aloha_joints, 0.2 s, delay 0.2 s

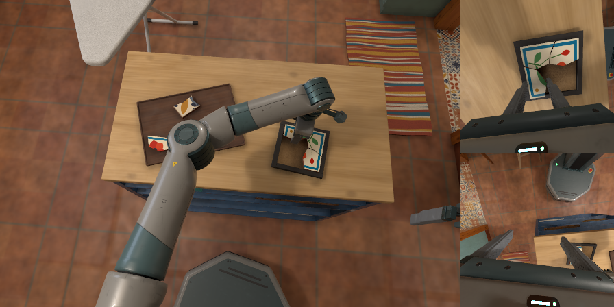R joints -25 135 29 116 126 -70 41, 497 -342 1135, 0 0 -100, 0 100 0, 128. L joints 78 9 -78 64 75 -94 149, 719 17 895, 0 0 -100, -100 -9 0, 49. Torso joints 705. Camera 304 103 1831, 28 10 -95, 33 -94 0
[1.366, 0.152, -1.358, 1.125, 1.311, -1.638, 2.603, 0.39, -0.438, 2.357, 0.500, 2.023, 2.192, -1.223, 0.710, 1.00, 0.705]

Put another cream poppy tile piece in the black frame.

[1.364, 0.154, -1.374, 1.114, 1.316, -1.618, 2.594, 0.34, -0.439, 2.357, 0.499, 2.024, 2.191, -1.221, 0.711, 1.00, 0.706]
